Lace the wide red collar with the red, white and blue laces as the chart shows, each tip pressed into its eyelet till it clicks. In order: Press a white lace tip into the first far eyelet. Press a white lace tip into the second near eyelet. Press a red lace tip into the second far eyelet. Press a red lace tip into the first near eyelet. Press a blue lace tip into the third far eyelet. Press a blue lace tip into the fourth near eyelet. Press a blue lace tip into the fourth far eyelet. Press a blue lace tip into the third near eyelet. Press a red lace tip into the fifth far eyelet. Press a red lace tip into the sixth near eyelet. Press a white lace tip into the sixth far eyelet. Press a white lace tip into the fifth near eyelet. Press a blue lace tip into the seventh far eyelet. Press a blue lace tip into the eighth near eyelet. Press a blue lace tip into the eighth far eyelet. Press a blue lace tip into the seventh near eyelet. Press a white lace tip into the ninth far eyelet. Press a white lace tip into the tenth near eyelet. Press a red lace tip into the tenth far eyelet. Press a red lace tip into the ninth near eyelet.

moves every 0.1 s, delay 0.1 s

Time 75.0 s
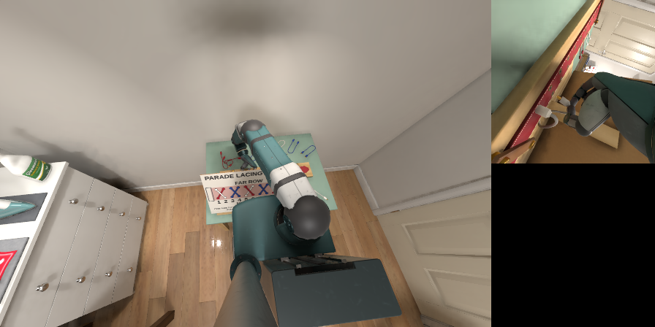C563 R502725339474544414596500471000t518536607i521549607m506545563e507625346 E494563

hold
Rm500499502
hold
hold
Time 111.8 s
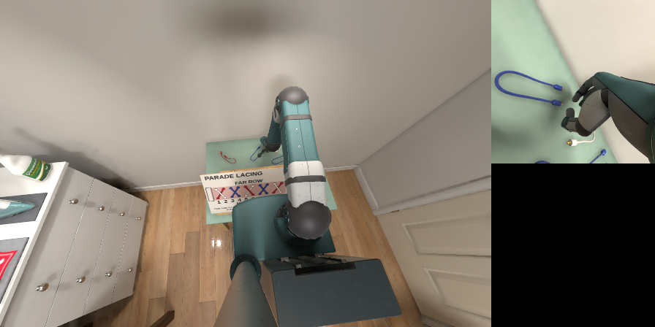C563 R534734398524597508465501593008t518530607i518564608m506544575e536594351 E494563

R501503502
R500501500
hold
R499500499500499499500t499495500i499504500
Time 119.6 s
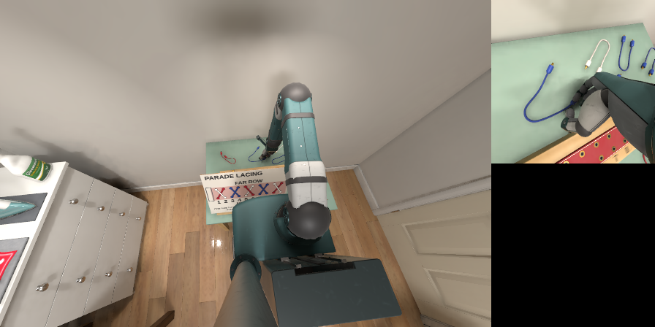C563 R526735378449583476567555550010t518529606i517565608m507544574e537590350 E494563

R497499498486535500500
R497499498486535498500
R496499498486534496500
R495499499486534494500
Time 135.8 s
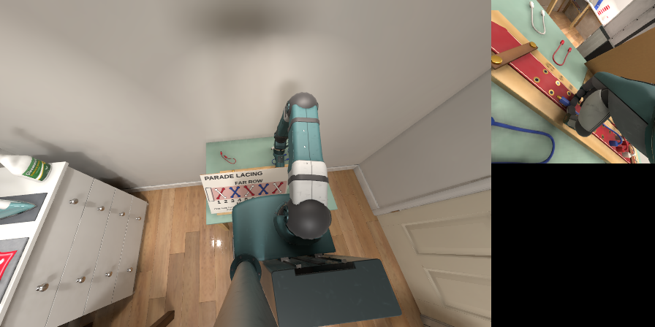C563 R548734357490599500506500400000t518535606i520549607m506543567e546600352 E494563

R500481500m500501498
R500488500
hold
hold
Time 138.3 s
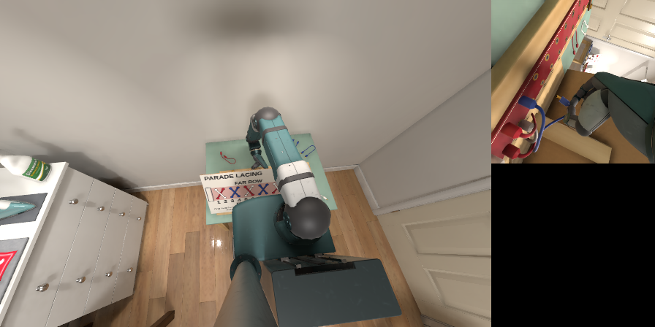C563 R517721338458543420589499454000t518536607i519549607m506545563e519614350 E494563

R503510509
hold
R500501500500500500500t500507497i501493496
Rt500505497i501495497
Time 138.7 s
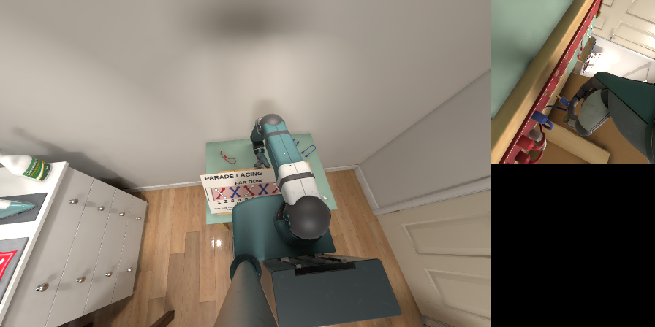C563 R518724341456540420588501452000t518536607i519549608m506545563e524623351 E494563

Rt500504498i501496497
Rm500499501
Rm500499502
hold
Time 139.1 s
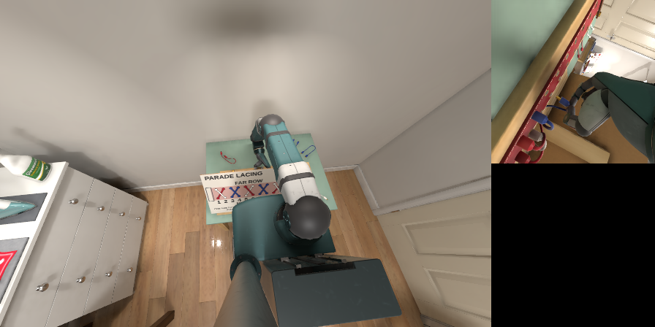C563 R518725341456539420588501452000t518535607i521549608m506545563e524623351 E494563

hold
R500504500
R500508500
R500508500
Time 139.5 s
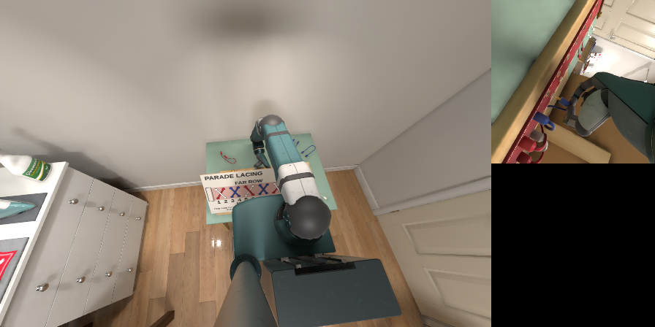C563 R518726341456539420588501452000t518535607i521549608m506544565e524624351 E494563

R500505500
R500503500
R500502500501500500500
hold
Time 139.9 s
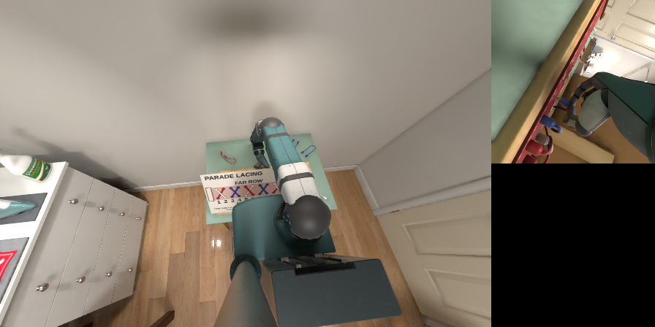C563 R518728341456540420588501452000t518535607i521549608m506544565e524627351 E494563

R500501501t500505498
R501501503t500506497i500495497
R501501504i500494496m500500499
R501501505500501500500t500507497
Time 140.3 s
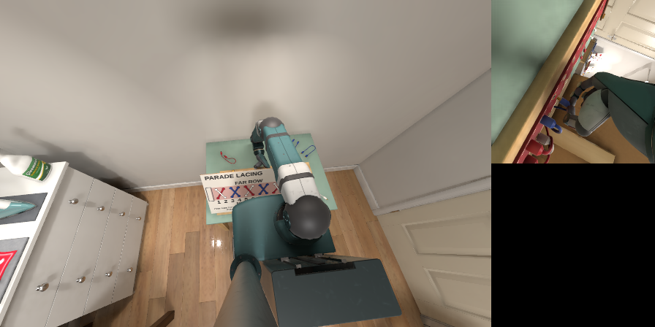C563 R518728342455540420588501452000t518536607i522549608m506544565e524627351 E494563

R501501505t500508496i499493495m500501498
R502501505t501509496i501492495
R502501504
R501502502t501508496i501493495
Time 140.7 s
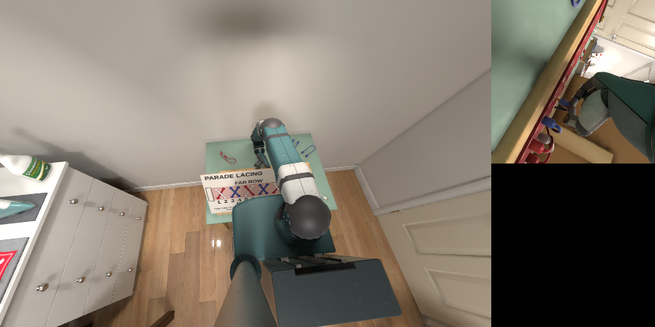C563 R519728344455540420587501451000t518536607i519549608m506545563e525628351 E494563

Rt500505498i501495497m500499501
R500503499m500499503
R500504499
R500505499t501506497
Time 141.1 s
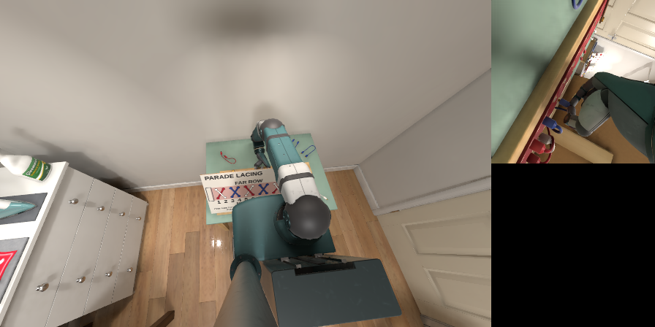C563 R519728344455540420587501451000t517536607i519550608m506544564e525629351 E494563

R501505499t501507497i502493496
R500505499i502493495
R500504500t501508496i502492495m500500499
hold
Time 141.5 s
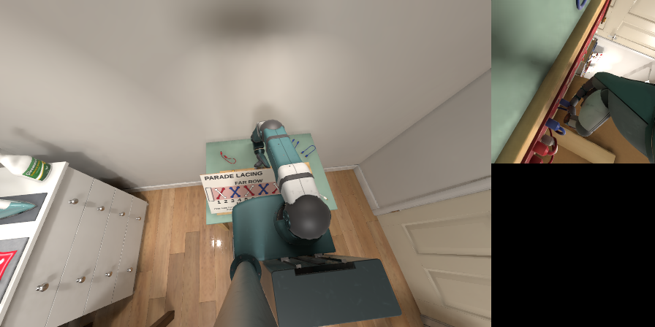C563 R519730344455540420587501451000t517536607i519550608m506544565e525630350 E494563

R500503499m500501498
hold
hold
Rm500500499
Ri502492495
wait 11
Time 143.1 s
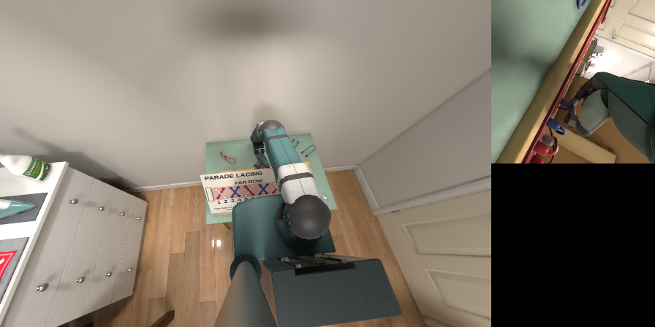C563 R518730344455540420587501451000t517536606i519550607m506545563e525630350 E494563

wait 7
R500502500i501493496m500500501
R500501500t501503498i500501498m500500503
R500500500t501497501i499510500m500498508
R500499500t500494500i498513500m500499507
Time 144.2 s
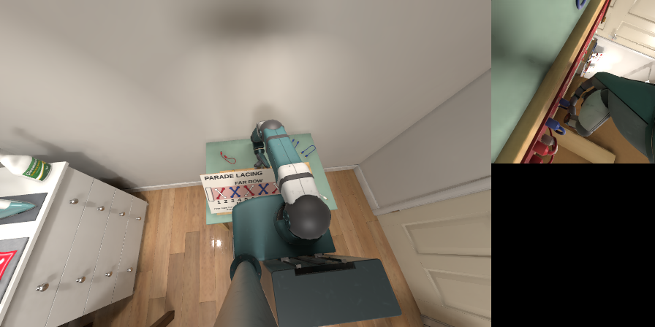C563 R518729344455540420587501451000t517536606i520551607m506545565e525630350 E494563

R501494501t500493501i497513501m500500506
R503487503499501500500i498507501m500500505
R504480506500502500500t500498500i499502500
R506477509501503499500m500500502
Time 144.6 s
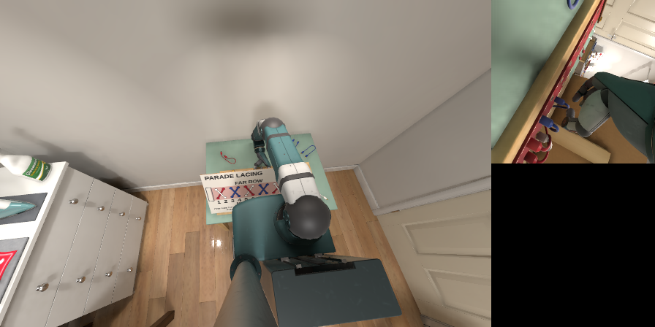C563 R519726345454540421587501450009t517530607i518564608m506543573e525627351 E494563

R515484517505508492500t500501500i500499500
R526494525510515485500
R532500529514519479500
R532502530515520476500
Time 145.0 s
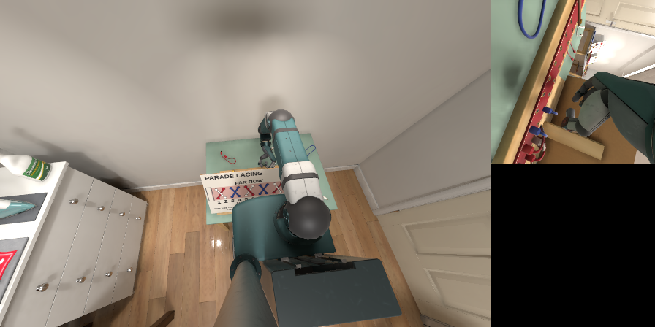C563 R527721353450555433578494437008t517530607i518564608m506544574e532619353 E494563

R530502529515521475500
R529502529515522475500
R530502530514523476500
R530502531514523477500
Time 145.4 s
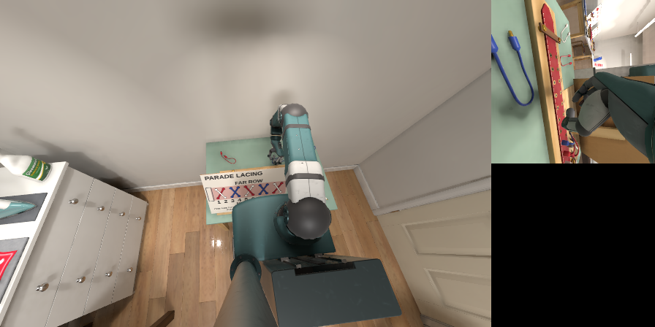C563 R541723367458583463550487414008t517531607i518564608m506544574e542613353 E494563

R530504530513524477500
R528506529512525478500
R524514526511523481500
R520521521509519485500
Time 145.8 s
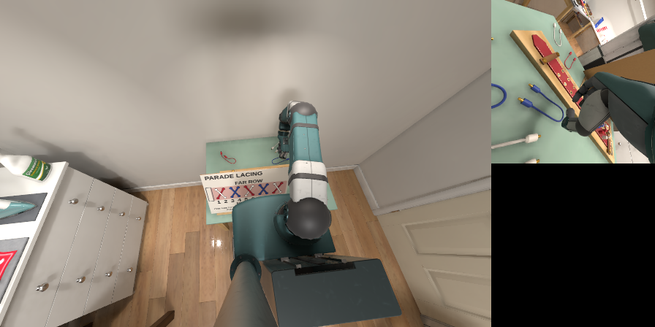C563 R554726381480598491513494401008t517531607i518564608m506544574e549611353 E494563

R513523513506511491500
R507520508503505497500
R503512504
hold
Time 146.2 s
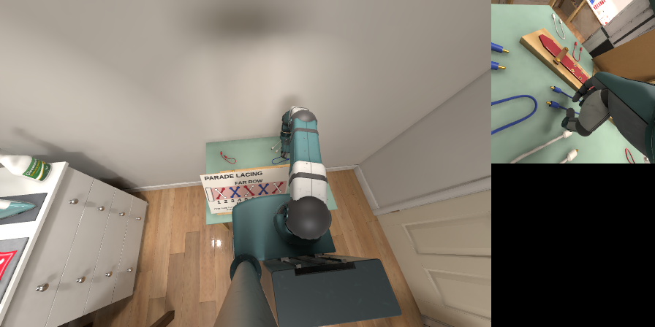C563 R560735386490599500498500400008t517531607i518564608m506544574e552619352 E494563

hold
R499500499
Rt500497500i500502500
R501502501
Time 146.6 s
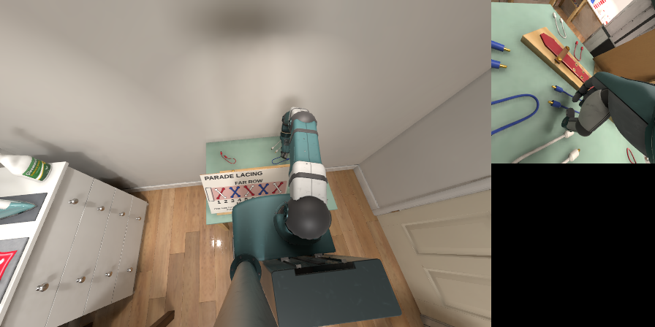C563 R560735386490599500498500400008t517531607i518564608m506544574e552620352 E494563

R503503501500501500500
R503503500
hold
hold
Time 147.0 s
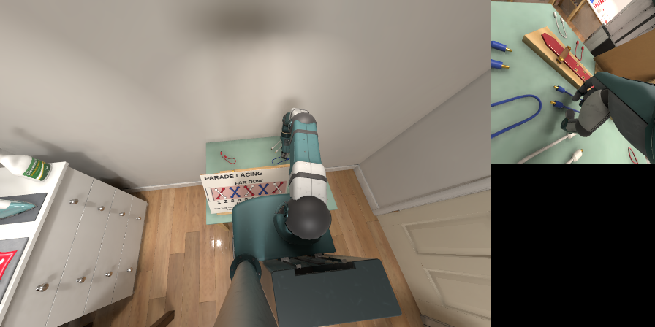C563 R561736386490599500498500400012t517528607i518566608m506544574e553622352 E494563

hold
R500505501t500505500i500495500
R500510500
R500514500i500495500
R500513500i501495500
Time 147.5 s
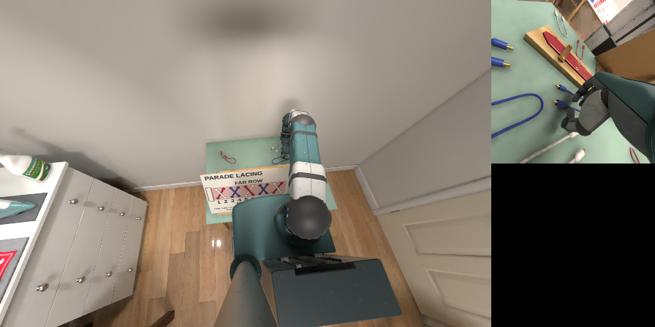C563 R561738386490599500498500400007t517531607i518562608m506544574e553625351 E494563

R500511500t500501500i500495500
R500506500t500498500i501495500
Rt500496500i500495500
Ri500495500
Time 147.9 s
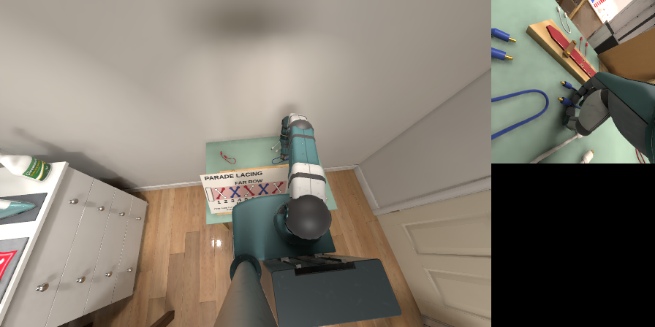C563 R561742387490599500498500400003t517533607i518557608m506544574e553630350 E494563

Ri500495500
Ri500495500
Ri500496500
Ri500496500
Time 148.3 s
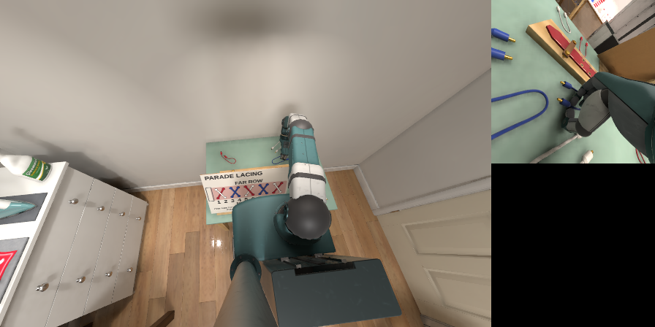C563 R561742387490599500498500400003t517529607i519552607m506544574e553630351 E494563

Rt500502499i500499500
Rt501505499i501498499m500500499
Rt501508497i501496497m500500497
Rt501508497i501494496
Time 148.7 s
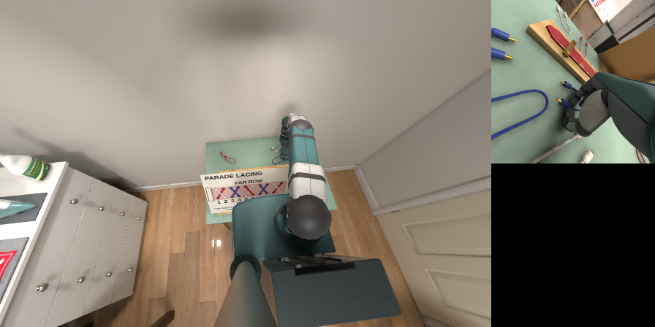C563 R561742387490599500498500400000t517531606i520549607m506544574e553630350 E494563

R500499500t501507497i501493496m500500497
R500497500m500500497
R500492500t500505498m500500497
R501486500t500503499i501495498m500500497
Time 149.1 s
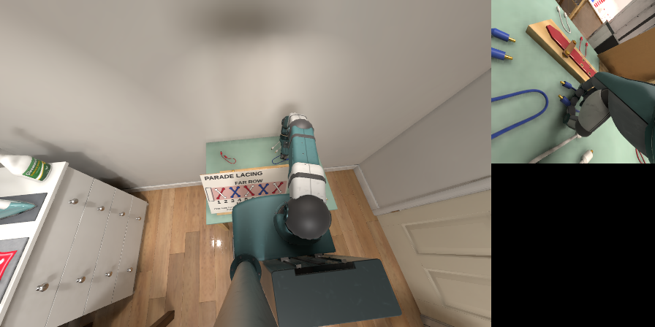C563 R561742387490599500498500400000t518535606i520549607m506544570e553629350 E494563

R501481500i501496498m500500497
R500481500m500500497
R500487500m500501498
hold
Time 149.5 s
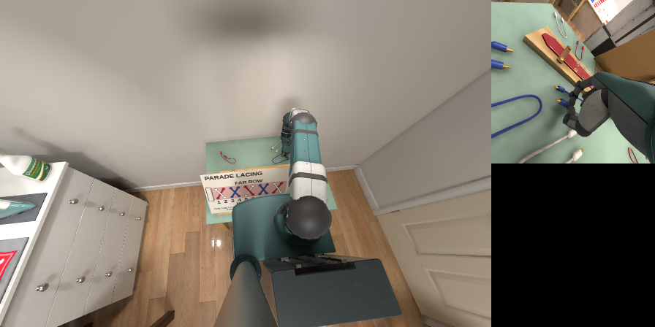C563 R561735387490599501498501400000t518535606i522549608m506544566e553621352 E494563

hold
hold
R503485498
R507468496499501501500
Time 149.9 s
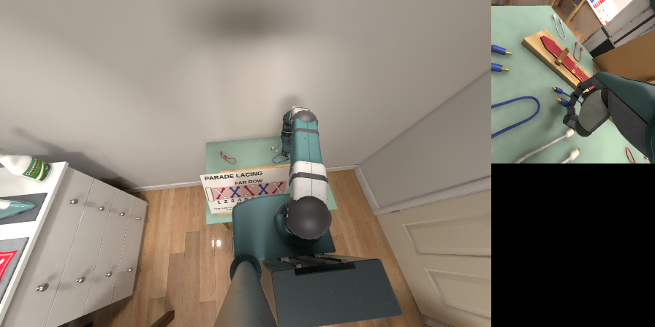C563 R561734387490599501498500400000t518535606i521549608m506545565e553620352 E494563

R515454491498501503500t500504498i499495497
R520447485496499506500m500500499
R520442484496498508500t500505497i500494496
R517441487495497508500t501506497i502493496m500500498
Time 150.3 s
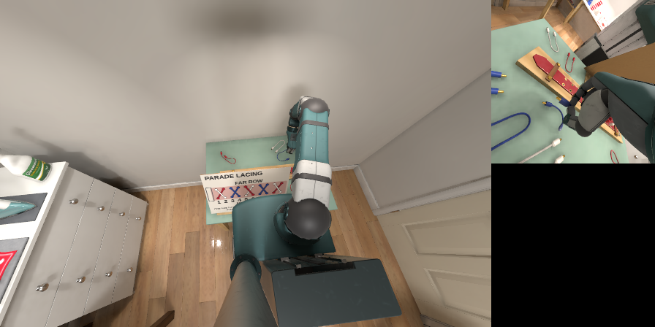C563 R566716383485599498497498400000t518535606i519549608m506545565e557602351 E494563

R510439492495495509500t501507497i502493495
R503440497495493509500t501508496i502492495
R500448496496493509500
R500460492496494509500
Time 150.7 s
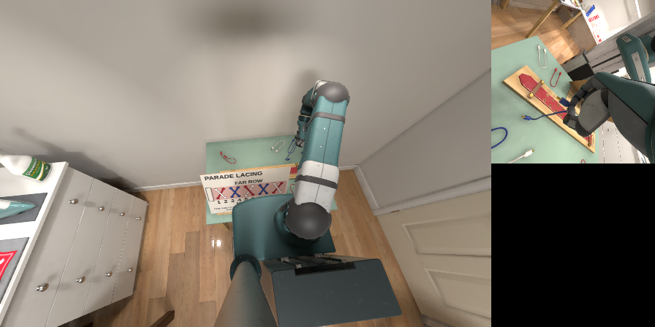C563 R570691379473596492504493400000t518535606i520548607m506545563e561585346 E494563

R501473485496494510500
R502484480496495510500
R502493478496495510500
R502497477496496510500
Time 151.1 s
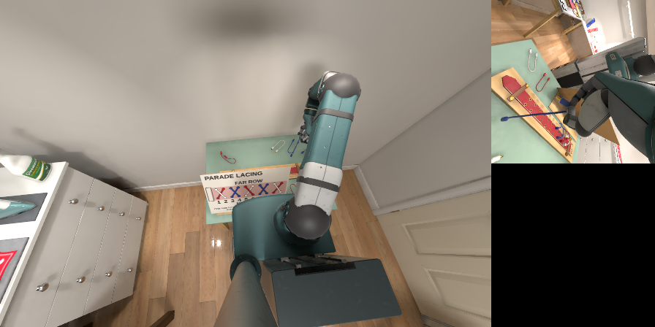C563 R571678373462591485514489402000t518535606i520548607m506545563e562577342 E494563

R501500477497496510500t500507497i501494496
R501500478497496511500t500505498i501495497
R501500479497496511500t500504498i501496497
R501502481497497511500m500500501
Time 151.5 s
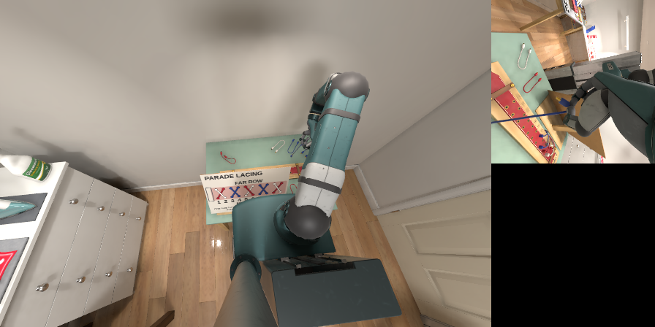C563 R571677363449584478521488403000t518535607i520548608m506545563e566575340 E494563

R501508487498496510500
R496517493498495511500m500500502
R477527496498489511500
R457533496498483511500
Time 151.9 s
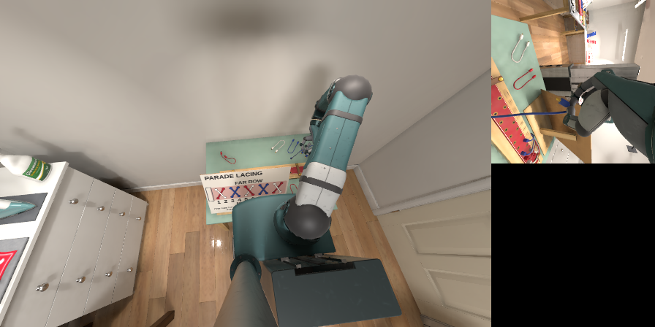C563 R570680357438574472529489405000t518535607i521549608m506545564e568578341 E494563

R443530495497479510500
R439524494497478510500t500505498
R440525493496477511500t500506497i500494496m500500499
R443528493496478511500m500500498
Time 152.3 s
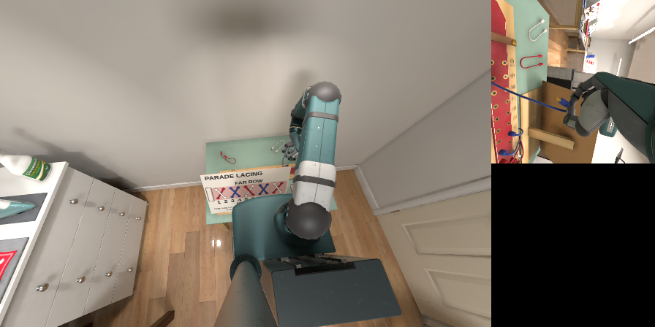C563 R549692354439562451556491418000t518535607i521549608m506545565e554588348 E494563

R448535494495479511500t500507497i500493495
R452541494494480510500t500508496
R462548493494484510500i501492494
R472552493494487509500
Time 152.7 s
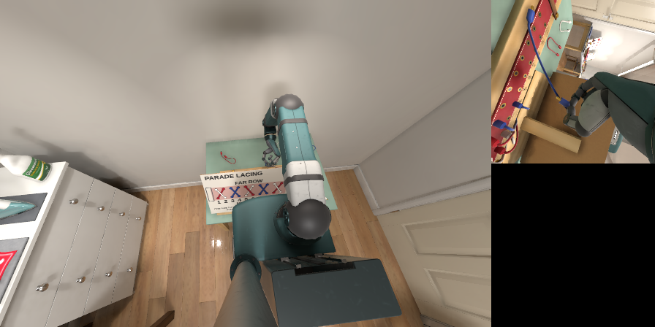C563 R526706350449548429580496440000t518535606i521549608m506545563e532605353 E494563

R485544495497493506500
R496531498
R502516500501500501500
Rt501507497i501493495
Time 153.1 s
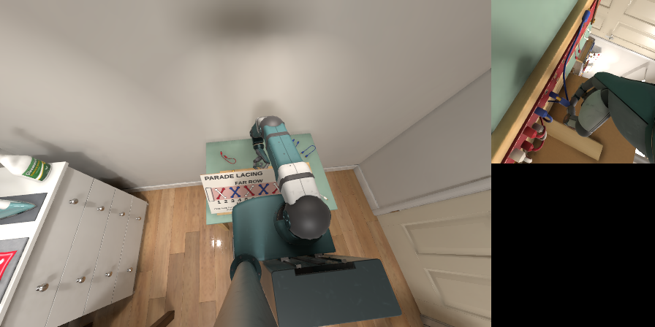C563 R518724348455540420587500451000t518535606i520549607m506545563e525627351 E494563

Rt500504498i500495497
Ri500496497
Rm500500501
R500500500
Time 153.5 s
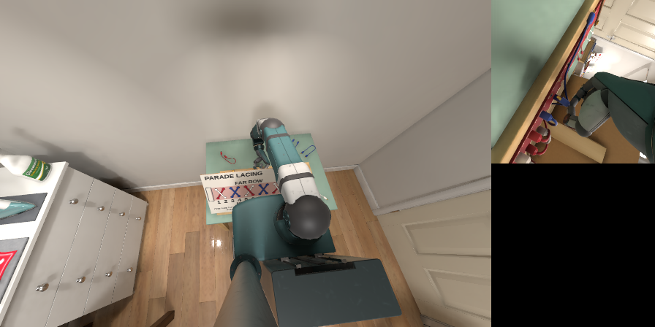C563 R518725348455540420587501451000t518535606i519549608m506545563e525628350 E494563

Rm500500502
hold
hold
hold
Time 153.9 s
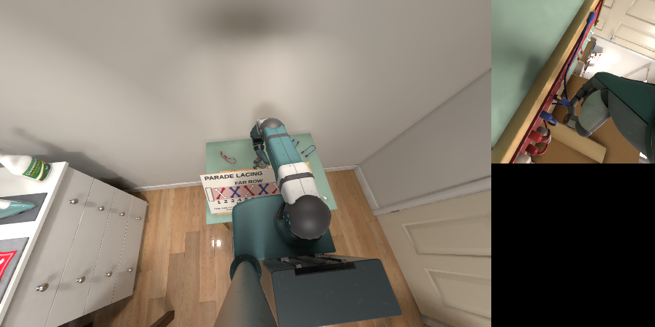C563 R518725348455540420587501451000t518535606i519549608m507544565e525628350 E494563

hold
hold
hold
hold
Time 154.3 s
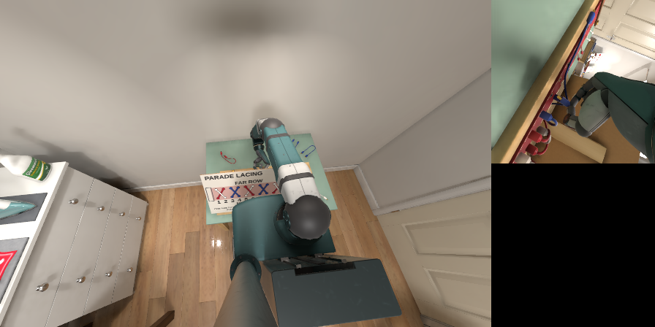C563 R518725348455540420587501451000t518535606i519549608m507545565e525628350 E494563

hold
hold
hold
hold
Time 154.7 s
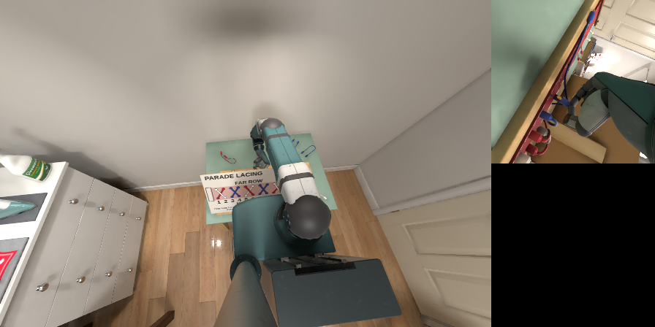C563 R518725348455540420587501451000t518535606i519549608m507545565e525628350 E494563

hold
hold
hold
hold
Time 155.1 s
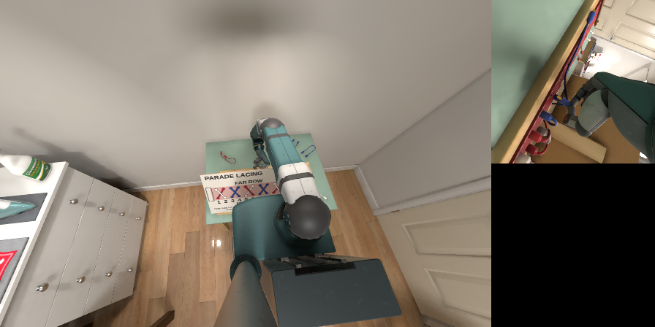C563 R518725348455540420587501451000t518535606i519549608m507545565e525628350 E494563

hold
R498502502
R497504503500499500500
R497504502
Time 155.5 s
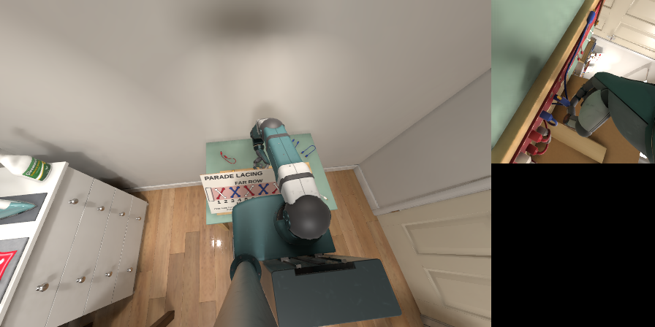C563 R518725348455540420587501451000t518535606i519549608m507545565e525629350 E494563

R499503501
R500503501
R500503500
R500503500
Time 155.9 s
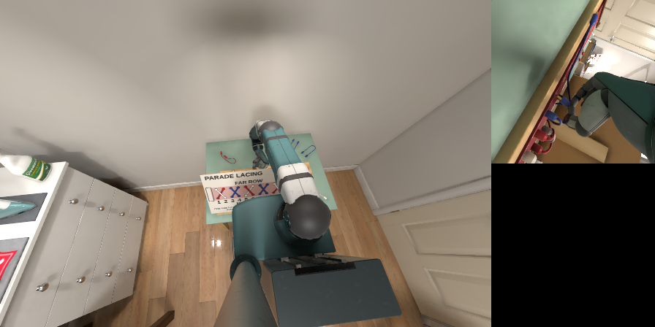C563 R517727349456540420588501452000t518535606i519549608m507545565e524631350 E494563

R500502500
R500502500
R500502500
hold
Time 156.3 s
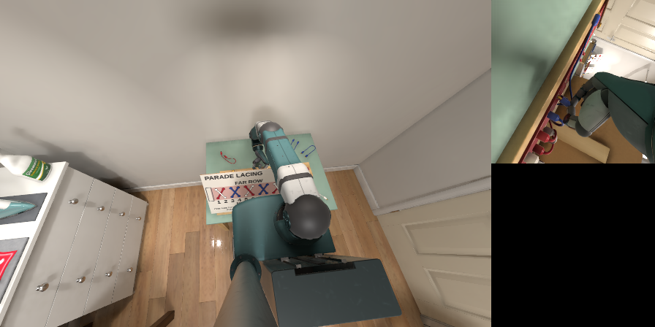C563 R517728349456540420588501452000t518535606i519549608m507545565e524633349 E494563

R501501501i501495497
R502501502t500505497i501494496m500500499
R503501504500501500500t500506497i501493496
R503501506t500507497i501493495m500500498
